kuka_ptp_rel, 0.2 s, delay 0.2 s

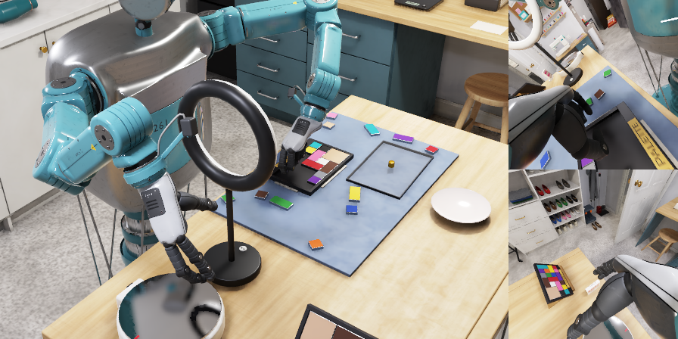R joints 103 43 -39 52 57 -102 71, 632 -432 329, 25 61 -75, 50 -75 -44, 96, tips 15 -12 123, 21 106 124, 4 106 125. L joints 112 54 -118 117 115 -40 -37, 403 146 49, -6 0 -100, -10 100 1, 20, tips 16 -22 106, 17 -72 108, 6 -44 74. Torso joints 284. Base. Camera 1172 -1025 1010, -50 66 -57, 80 60 -1

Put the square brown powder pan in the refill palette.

R: PTP_REL {A1 0.19, A2 0.04, A3 0.02, A4 0.20, A5 0.01, A6 -0.24, A7 0.12}
L: PTP_REL {A1 0.09, A2 -6.90, A3 -1.42, A4 1.84, A5 -17.01, A6 3.52, A7 22.48}
L: GRIP(20.5)
SET_torso({t1 -1.2})
